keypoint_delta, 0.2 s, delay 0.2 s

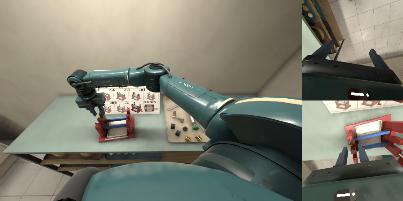R -278 418 345, 0 100 1, 99 0 14, 31. L -486 309 -89, 0 100 0, -48 0 -88, 110. Base. Head -31 43. Camera 562, 0 69 73, 100 0 0

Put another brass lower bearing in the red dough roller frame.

R565440524500500505501500493 L500500500 B500500500
